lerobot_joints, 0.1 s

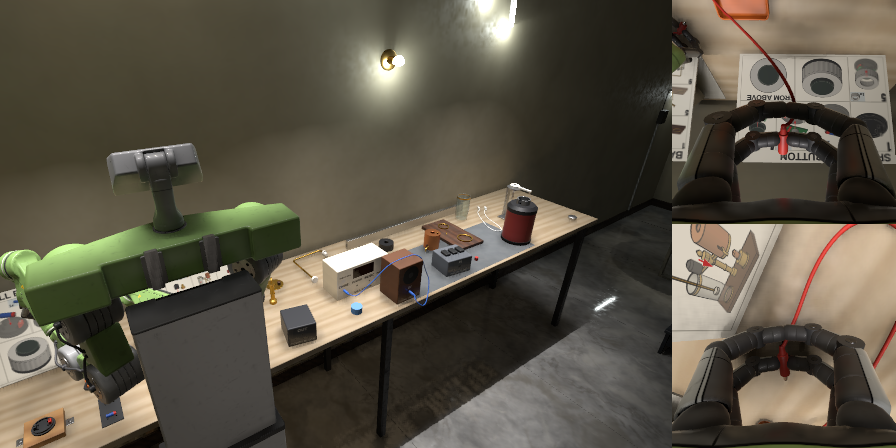R joints -35 23 30 38 135 112 -34, 534 71 3, 8 -13 -99, -85 -53 0, 0, tips 18 -4 131, 18 6 131, -18 10 129, -18 -12 129. L joints 23 -15 80 69 66 -143 -51, 528 341 265, 42 0 -91, 0 100 0, 0, tips 18 6 129, 18 -4 129, -18 -11 129, -18 10 129. Torso joints 744. Base. Camera -823 112 1085, 76 -47 -45, -53 -85 -1
{"right_j1.pos": -34.9, "right_j2.pos": 22.6, "right_j3.pos": 30.4, "right_j4.pos": 38.3, "right_j5.pos": 134.6, "right_j6.pos": 112.0, "right_j7.pos": -33.6, "right_grip.pos": 0, "right_thumb_x.pos": 17.8, "right_thumb_y.pos": -3.9, "right_thumb_z.pos": 130.7, "right_index_x.pos": 18.4, "right_index_y.pos": 5.6, "right_index_z.pos": 131.4, "right_middle_x.pos": -18.4, "right_middle_y.pos": 9.9, "right_middle_z.pos": 128.7, "right_ring_x.pos": -18.4, "right_ring_y.pos": -11.6, "right_ring_z.pos": 128.8, "left_j1.pos": 22.7, "left_j2.pos": -15.3, "left_j3.pos": 80.3, "left_j4.pos": 68.9, "left_j5.pos": 66.1, "left_j6.pos": -142.8, "left_j7.pos": -51.4, "left_grip.pos": 0, "left_thumb_x.pos": 18.0, "left_thumb_y.pos": 6.3, "left_thumb_z.pos": 129.3, "left_index_x.pos": 18.4, "left_index_y.pos": -3.6, "left_index_z.pos": 129.3, "left_middle_x.pos": -18.4, "left_middle_y.pos": -10.8, "left_middle_z.pos": 128.8, "left_ring_x.pos": -18.4, "left_ring_y.pos": 10.3, "left_ring_z.pos": 128.8, "t1.pos": 743.9, "forward.pos": 0.0, "left.pos": 0.0, "turn_left.pos": 0.0}

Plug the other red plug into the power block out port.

{"right_j1.pos": -34.8, "right_j2.pos": 21.2, "right_j3.pos": 34.1, "right_j4.pos": 39.0, "right_j5.pos": 132.1, "right_j6.pos": 116.4, "right_j7.pos": -36.2, "right_grip.pos": 0, "right_thumb_x.pos": 18.0, "right_thumb_y.pos": 9.6, "right_thumb_z.pos": 120.8, "right_index_x.pos": 18.4, "right_index_y.pos": -18.2, "right_index_z.pos": 113.9, "right_middle_x.pos": -18.4, "right_middle_y.pos": -7.2, "right_middle_z.pos": 118.0, "right_ring_x.pos": -18.4, "right_ring_y.pos": 6.3, "right_ring_z.pos": 117.9, "left_j1.pos": 22.8, "left_j2.pos": -15.4, "left_j3.pos": 80.4, "left_j4.pos": 69.0, "left_j5.pos": 66.2, "left_j6.pos": -142.8, "left_j7.pos": -51.4, "left_grip.pos": 0, "left_thumb_x.pos": 18.1, "left_thumb_y.pos": -4.9, "left_thumb_z.pos": 120.6, "left_index_x.pos": 18.4, "left_index_y.pos": 14.8, "left_index_z.pos": 116.1, "left_middle_x.pos": -18.4, "left_middle_y.pos": 6.9, "left_middle_z.pos": 116.8, "left_ring_x.pos": -18.4, "left_ring_y.pos": -7.4, "left_ring_z.pos": 116.9, "t1.pos": 744.1, "forward.pos": 0.1, "left.pos": 0.1, "turn_left.pos": 0.0}
